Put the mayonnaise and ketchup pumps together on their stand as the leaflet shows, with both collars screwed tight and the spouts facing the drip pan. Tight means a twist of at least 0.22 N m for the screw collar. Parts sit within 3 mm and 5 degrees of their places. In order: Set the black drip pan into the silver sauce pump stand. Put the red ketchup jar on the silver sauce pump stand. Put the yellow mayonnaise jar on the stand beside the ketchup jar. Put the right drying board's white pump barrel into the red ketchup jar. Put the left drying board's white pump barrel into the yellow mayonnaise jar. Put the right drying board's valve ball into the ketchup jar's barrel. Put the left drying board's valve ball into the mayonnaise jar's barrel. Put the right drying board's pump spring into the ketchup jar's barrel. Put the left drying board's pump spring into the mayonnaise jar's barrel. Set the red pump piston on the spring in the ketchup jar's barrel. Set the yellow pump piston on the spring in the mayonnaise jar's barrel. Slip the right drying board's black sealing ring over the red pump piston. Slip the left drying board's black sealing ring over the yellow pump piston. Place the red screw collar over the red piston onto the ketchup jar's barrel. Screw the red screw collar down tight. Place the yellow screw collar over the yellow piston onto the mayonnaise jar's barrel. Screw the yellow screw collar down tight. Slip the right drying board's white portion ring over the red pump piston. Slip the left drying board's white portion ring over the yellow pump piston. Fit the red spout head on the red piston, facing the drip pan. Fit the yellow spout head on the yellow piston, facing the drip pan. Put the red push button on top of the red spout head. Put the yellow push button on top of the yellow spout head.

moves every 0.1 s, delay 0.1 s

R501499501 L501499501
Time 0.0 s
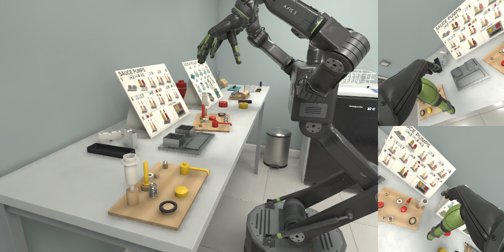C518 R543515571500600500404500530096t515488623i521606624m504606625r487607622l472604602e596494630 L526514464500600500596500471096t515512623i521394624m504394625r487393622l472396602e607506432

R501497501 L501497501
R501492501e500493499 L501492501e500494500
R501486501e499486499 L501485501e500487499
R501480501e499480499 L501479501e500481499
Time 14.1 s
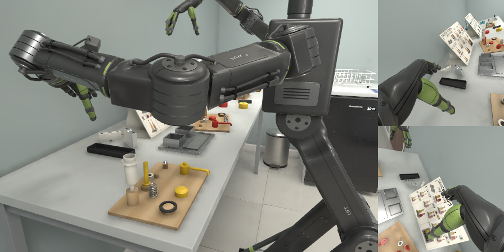C518 R495490533500600500405500469096t515488623i521606624m504606625r487607622l472604602e575477576 L436541424524591533521528406096t515512623i521394624m504394625r487393622l472396602e492516357

L504502550492520512500e476480541
L504500542491518512500e481479538
L504497535492517511500e485477535
Re497502499 L503497528492515510500e489479532
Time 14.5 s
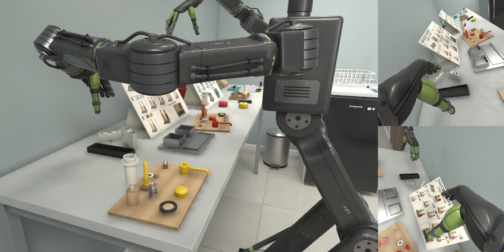C518 R495490533500600500405500469096t515488623i521606624m504606625r487607622l472604602e575477576 L437542444515598515488517402096t515512623i521394624m504394625r487393622l472396602e483506373

L502495523493513510500e492481529
L502494518494510509500e495483523
L502496512495508507500e497487518
L501496508496505505500e498490514
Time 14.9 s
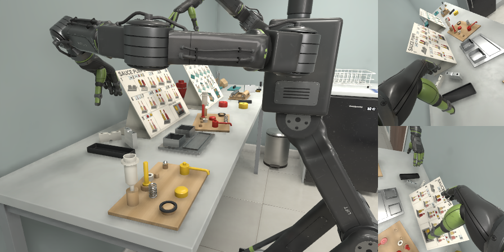C518 R495490533500600500405500469096t515488623i521606624m504606625r487607622l472604602e575478576 L437541453504600503469504405096t515512623i521394624m504394625r487393622l472396602e481499382

L501497504498503503500
hold
L501499500
L501499499500500500500
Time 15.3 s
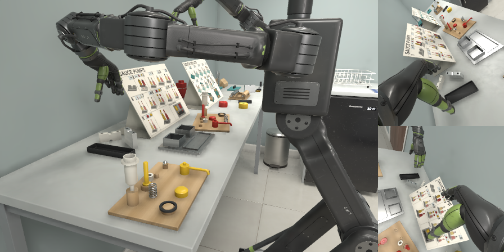C518 R495490533500600500405500469096t515488623i521606624m504606625r487607622l472604602e575478576 L437540455500600500465500406096t515512623i521394624m504394625r487393622l472396602e481498384

L501499499
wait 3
L502498498
hold
L502498499
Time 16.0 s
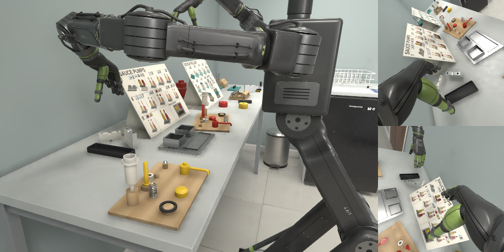C518 R495490533500600500405500469096t515488623i521606624m504606625r487607622l472604602e575478576 L437540455500600500465500406096t515512623i521394624m504394625r487393622l472396602e481498384

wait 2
L501499499
Li501500500r500505501
Lm501500500r500528499l501515506
Li502500500m502500500r501560478l505546502
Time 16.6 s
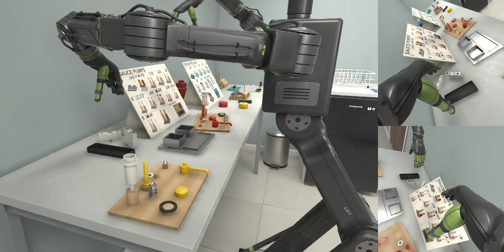C518 R495490533500600500405500469096t515488623i521606624m504606625r487607622l472604602e575478576 L437540455500600500465500406096t515512623i522395624m504394625r487402623l472398604e481498384

Lr502559452l507564478
Lr504536447l506548454
Ll503521458
Ll500500478
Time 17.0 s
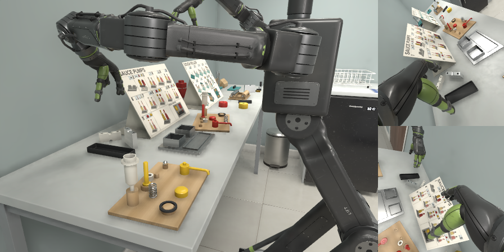C518 R495490533500600500405500469096t515488623i521606624m504606625r487607622l472604602e575478576 L437540455500600500465500406096t515512623i523394624m506394625r490460569l478463567e481498384

Lr500499497l500499493
L501501499t500498501i501501501m500502500l500499497
L500506500l501500498
L498515501t500496501i500505501m500505500
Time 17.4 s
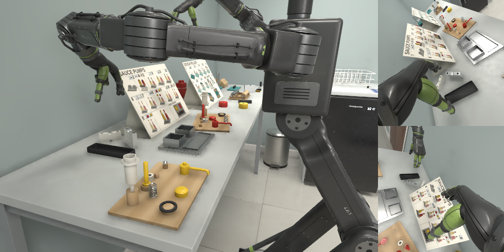C518 R495490533500600500405500469096t515488623i521606624m504606625r487607622l472604602e575478576 L437541455500600500465500406096t515511623i524396625m506395625r490459566l478461560e481498384

L497525502t500496501i500502500m500501500
L496534503t500487503i500504501m500505501r500500498l500500498
L495541504t500494500i500499499m500505500r500501500l500500499e498520512
L495544505t500490500i500505499m500512500e498520515
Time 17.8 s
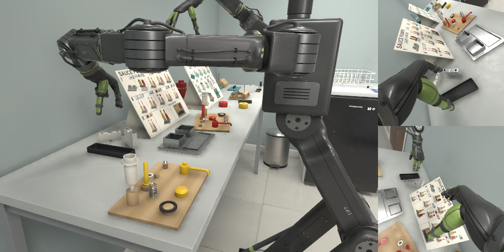C518 R495490533500600500405500469096t515488623i521606624m504606625r487607622l472604602e575478576 L435555457500600500465500406084t515501626i523404627m506400626r490460565l478461559e480505387

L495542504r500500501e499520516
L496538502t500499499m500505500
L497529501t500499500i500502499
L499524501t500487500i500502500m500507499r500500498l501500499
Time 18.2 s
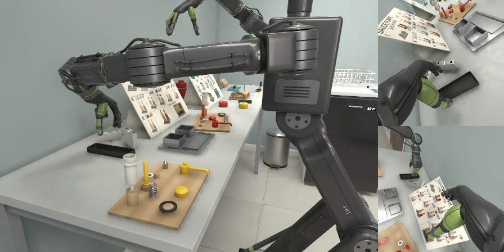C518 R495490533500600500405500469096t515488623i521606624m504606625r487607622l472604602e575477576 L433572458500600500465500406074t515497624i523408626m506409625r490460566l478461559e480514393

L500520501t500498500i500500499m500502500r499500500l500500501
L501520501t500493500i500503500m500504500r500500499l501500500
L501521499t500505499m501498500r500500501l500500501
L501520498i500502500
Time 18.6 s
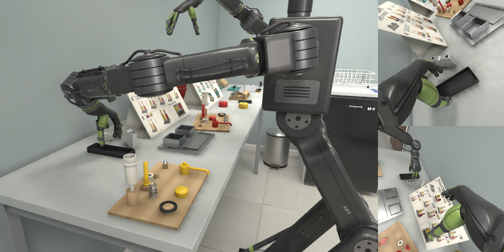C518 R495490533500600500405500469096t515488623i521606624m504606625r487607622l472604602e575477576 L432580459500600500465500406064t515491625i523410625m506412625r490460566l479461559e480517396

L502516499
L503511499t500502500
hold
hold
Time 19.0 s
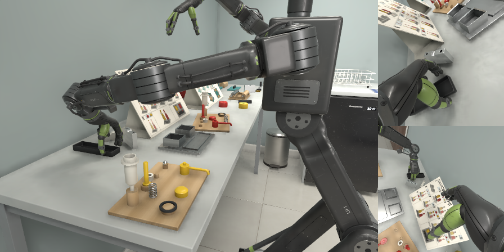C518 R495490533500600500405500469096t515488623i521606624m504606625r487607622l472604602e575477576 L433587459500600500465500406068t515495624i523412625m507411625r490460566l479461560e481522397

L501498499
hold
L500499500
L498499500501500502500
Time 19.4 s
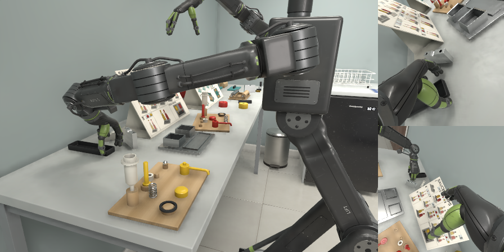C518 R495490533500600500405500469096t515488623i521606624m504606625r487607622l472604602e575477576 L432587459500600500465500406069t515495624i523412625m507411625r490460566l479461560e481522398

L495499501502500505500
L492499501502500507500
L489499502503500509500
L486499504504500511500e499499498
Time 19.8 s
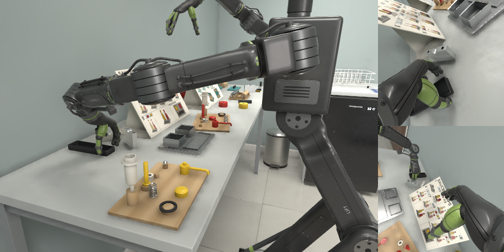C518 R495490533500600500405500469096t515488623i521606624m504606625r487607622l472604602e575477576 L428587460491599503465500406069t515495624i523412625m507411625r490460566l479461560e481522396

L485499504505500512500e499499498
L486499504504500511500
L488499503504500509500
L492501502502500506500
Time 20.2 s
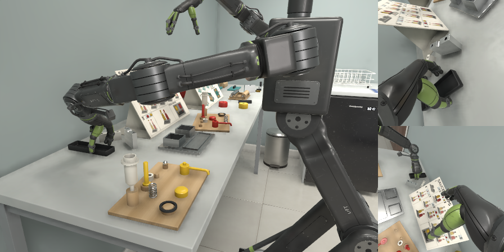C518 R495490533500600500405500469096t515488623i521606624m504606625r487607622l472604602e575478576 L421587462475596509465500406069t515495624i523412625m507411625r490460566l479461560e481522396

L494501502501500503500
L494502503
L496502502
hold
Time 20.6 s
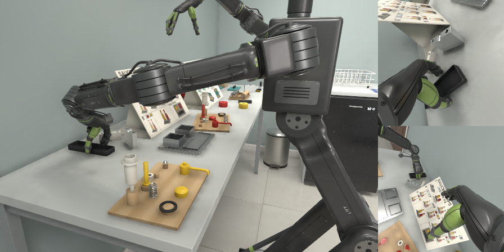C518 R495490533500600500405500469096t515488623i521606624m504606625r487607622l472604602e575478576 L418588464473596510465500406069t515495624i523412625m507411625r490460566l479461560e482523400

L501499499
hold
hold
L497498500501500502500t500497500i500501500m500501500
L492498501501500503500t500490500i500504500m499505500r500500499l500500499
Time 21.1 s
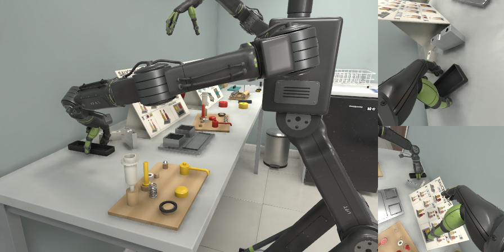C518 R495490533500600500405500469096t515488623i521606624m504606625r487607622l472604602e575478576 L417588464472595511465500406068t515495624i523412625m507411625r490460566l479461560e482524401

L491498502501500503500t500494500i500503500m500503500l501500500
L492499502501500503500t501481499i500510500m500510499r500500498l500500498
L496499501501500503500t500503500i501501500m500501500r500500501l500500501
Lr500500501
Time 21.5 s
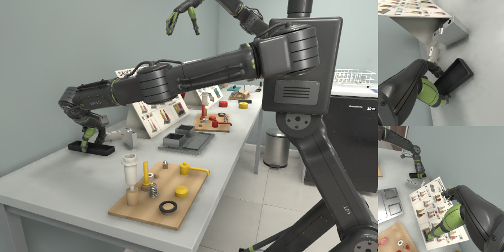C518 R495490533500600500405500469096t515488623i521606624m504606625r487607622l472604602e575478576 L413588465468594512465500406048t516482624i523419625m507418625r490460565l479461558e482524407

Lt499510500
hold
Lt500501500
hold
hold
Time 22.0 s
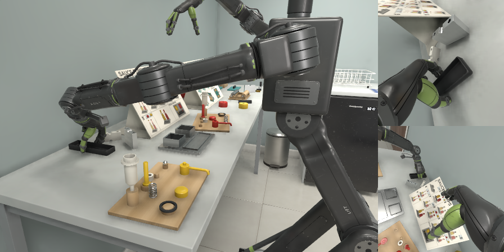C518 R495490533500600500405500469096t515488623i521606624m504606625r487607622l472604602e575478576 L413588465468594512465500406061t515491624i524416625m506415625r490460566l478461560e482524406

L503498499
hold
L502498498
hold
hold
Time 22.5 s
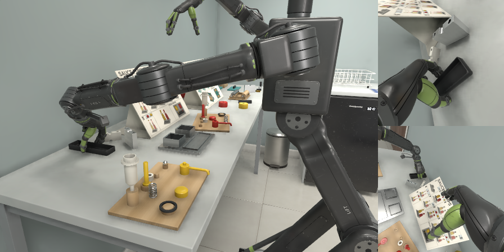C518 R495490533500600500405500469096t515488623i521606624m504606625r487607622l472604602e575478576 L413588465468594512465500406060t515491624i524416625m506415625r490460566l478461560e482524406

Lt500494500i500505500m500505500
hold
Li500505500m500505500
Lt500496500i500505500m500505500
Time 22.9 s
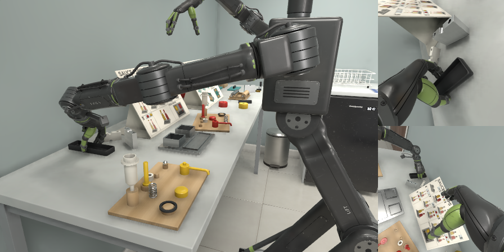C518 R495490533500600500405500469096t515488623i521606624m504606625r487607622l472604602e575478576 L413588465468594512465500406052t515486624i524420625m506419625r490460566l478461560e482524406

Lt500496500i500505500m500505500
Li500505500m500505500
Li499502500m500501500
Lt501488498i499505499m500504499r500500498l501500498
Lt501479496i499508498m500508497r500500497
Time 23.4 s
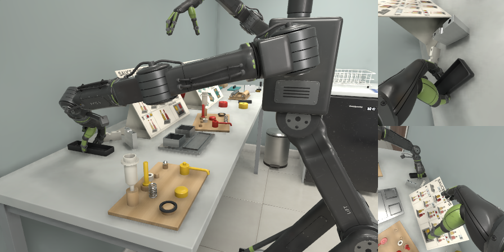C518 R495490533500600500405500469096t515488623i521606624m504606625r487607622l472604602e575478576 L413588465468594512465500406047t515486625i524423626m506423625r490460566l478461560e482524406

Lt502478495i499510498m500509497l501500497
Lt501478495i499512498m500511497r500500497l501500497
L503495499t501478496r500500497
L504489498r500500497l501500498
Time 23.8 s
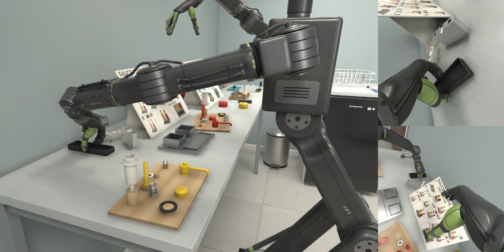C518 R495490533500600500405500469096t515488623i521606624m504606625r487607622l472604602e575478576 L413588465468594512465500406045t515483624i524423625m506423625r490460563l479461557e482524406

L505479497r500500497l500500498
L508469497
L511463497r500499497l500500498
L515463497e498478474
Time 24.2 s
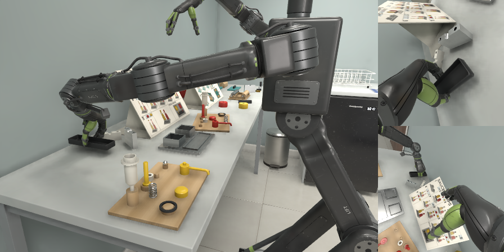C518 R495490533500600500405500469096t515488623i521606624m504606625r487607622l472604602e575478576 L415578465467594512465500406045t515483624i524424625m507423625r490460560l479461554e481518395

L520468498500497499500
L525477500500490499500r500499498l500499499
L530486501500485500500
L534490502500483500500
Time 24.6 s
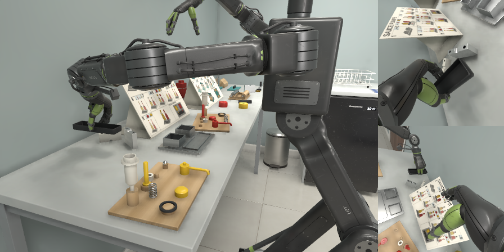C518 R495490533500600500405500469096t515488623i521606624m504606625r487607622l472604602e575478576 L424567464467594508474499403045t515483624i524424625m507423625r490459557l479460552e481509381

L537493504501483499500t502478496r499499499l500499499e505472481
L537495504501483499500e504469489
L538496503500482499500e504475493
L538497503500482499500e503485496
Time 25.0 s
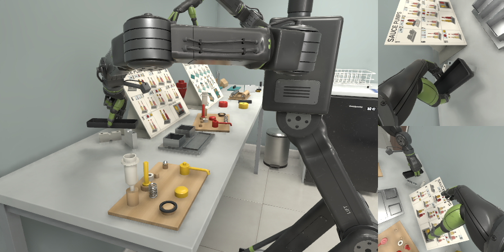C518 R495490533500600500405500469096t515488623i521606624m504606625r487607622l472604602e575478576 L439565465465594500499500400044t515483624i524424625m507423625r490458556l478459551e483497375

L538496504500482499500e501493500
L538496505500482500500e499498504
L537497506500481500500e497502508
L536497507501481500500e495503515
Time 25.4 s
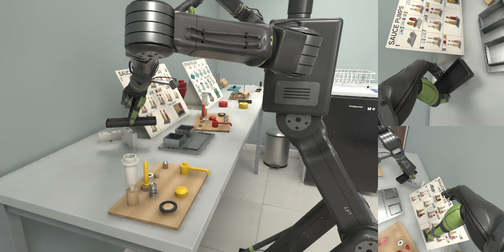C518 R495490533500600500405500469096t515488623i521606624m504606625r487607622l472604602e575478576 L453564467467594492522499402044t515483624i524424625m507423625r490458556l478459551e484495374

L536497508501482500500
L537499509500482500500
L536501508500482500500
L536502508500482500500
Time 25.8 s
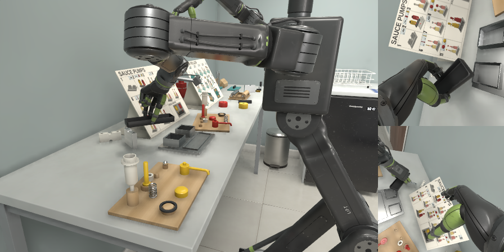C518 R495490533500600500405500469096t515488623i521606624m504606625r487607622l472604602e575478576 L471563470470594483550500413044t515483624i524424625m507423625r490458556l478459551e481498386

L535503509499482499500e496504543
L535504510499482499500e498505547
L536504511500482500500e501508549
L536504511500482500500e505511551
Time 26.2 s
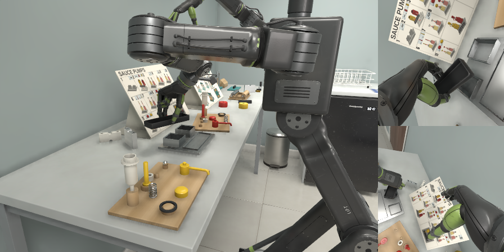C518 R495490533500600500405500469096t515488623i521606624m504606625r487607622l472604602e575477576 L486565474476594476571500430044t515483624i524424625m507423625r490458556l478459551e480500405

L536505511499482500500e508515551
L536505511499482500500e511519548
L534507510500483500500e513525542
L529506508500484500500
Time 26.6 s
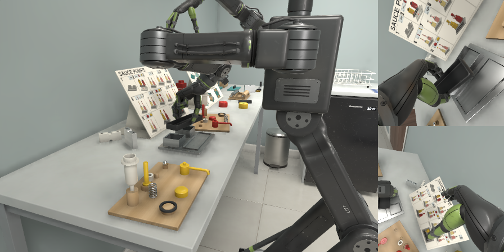C518 R495490533500600500405500469096t515488623i521606624m504606625r487607622l472604602e575477576 L501568479484594470587500451044t515483624i524424625m507423625r490458556l478459551e484508425

L522509506500488500500
L515513504500493500500
L509517501
L504520499e504521502
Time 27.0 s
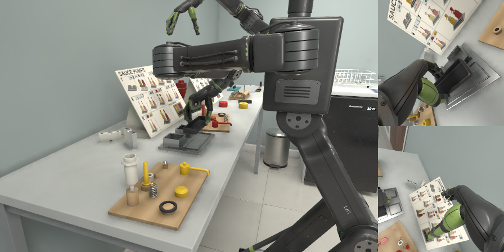C518 R495490533500600500405500469096t515488623i521606624m504606625r487607622l472604602e575477576 L510572482488594468594500465044t515483624i524424625m507423625r490458556l478459551e488515433

L501520498500500500500e503524498
L500516498e503519497
L500509499e503511498
L501504499
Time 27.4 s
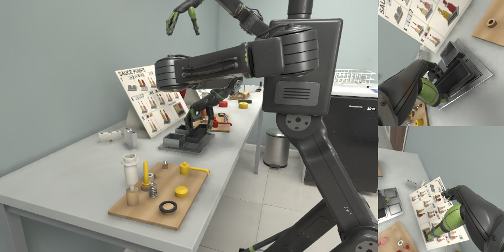C518 R495490533500600500405500469096t515488623i521606624m504606625r487607622l472604602e575477576 L510580482488594468594500465044t515483624i524424625m507423625r490458556l478459551e489523432

hold
hold
hold
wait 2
L499499499
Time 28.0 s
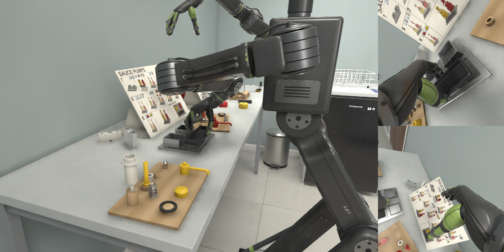C518 R495490533500600500405500469096t515488623i521606624m504606625r487607622l472604602e575477576 L510581482488594468594500465044t515483624i524424625m507423625r490458556l478459551e490524432

hold
Lt503478496m499511498r500499500l500499500
hold
hold
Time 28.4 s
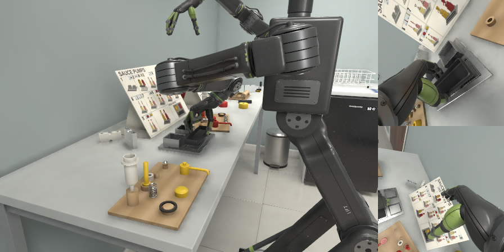C518 R495490533500600500405500469096t515488623i521606624m504606625r487607622l472604602e575477576 L510581482488594468594500465044t516483624i524424625m506424625r490458556l478458551e489524432

L500501499
L499504500500499501500
L499505500e502508500
L500504500e502509499
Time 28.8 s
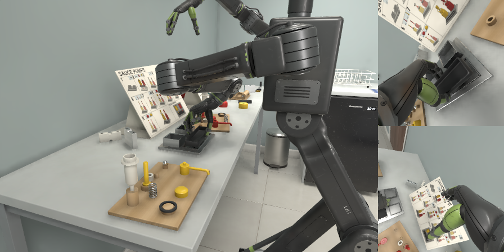C518 R495490533500600500405500469096t515488623i521606624m504606625r487607622l472604602e575477576 L510582482488594468594500466044t516483625i524424625m506424625r490457556l478458551e490524432

L500503499t501478495e501507498
L500503499e501505499
L501504499e501505499
L502503499e501504500
